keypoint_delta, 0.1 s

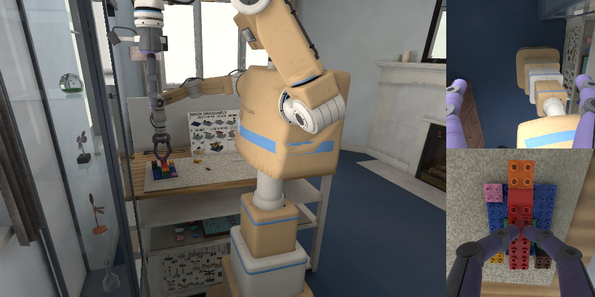R -326 531 1260, 1 100 0, -95 1 -30, 3, tips 0 -10 146, 0 10 147. L -162 96 593, -4 100 -1, -24 0 97, 126, tips 0 75 146, 0 -74 147. Base. Camera 641, 0 35 94, 100 1 0

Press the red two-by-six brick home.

R502495499503500502494500499t500500500i500500500 L502499499500500499500500499 B500500500
